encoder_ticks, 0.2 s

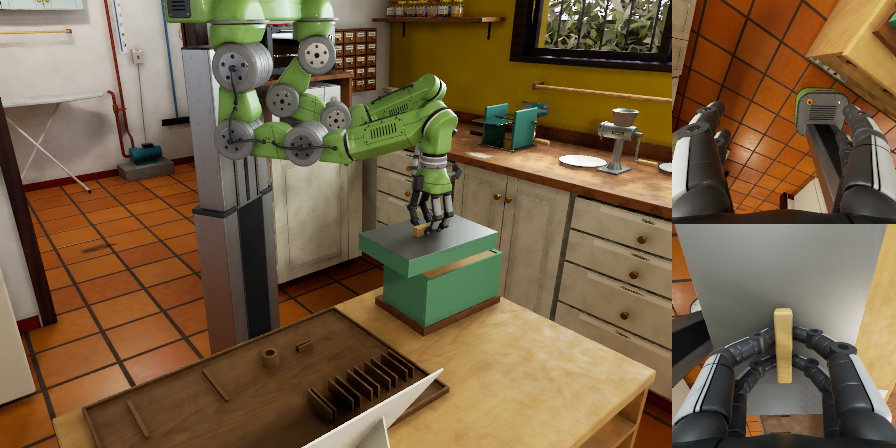R joints -10 -7 82 33 53 -139 95, 525 -118 248, -1 -1 -100, 85 -53 0, 11, tips 18 -14 146, 18 13 146, -18 13 146, -18 -14 146. L joints 27 -40 96 55 59 -147 123, 395 354 256, 0 0 -100, 0 -100 0, 126, tips 18 74 147, 18 -74 147, -18 -74 147, -18 74 147. Torso joints 831. Base. Camera 787 -1255 725, -38 85 -38, 92 40 -1
1930,1963,2983,2427,2648,470,3131,11,18,-14,146,18,13,146,-18,13,146,-18,-14,146,2350,1598,3144,2679,2721,377,3443,126,18,74,147,18,-74,147,-18,-74,147,-18,74,147,831,0,0,2048

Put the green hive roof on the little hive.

1892,2025,2944,2393,2630,498,3150,1,18,17,128,18,-27,119,-18,-27,119,-18,26,119,2351,1597,3144,2680,2722,377,3443,126,18,74,147,18,-74,147,-18,-74,147,-18,74,147,831,0,0,2048
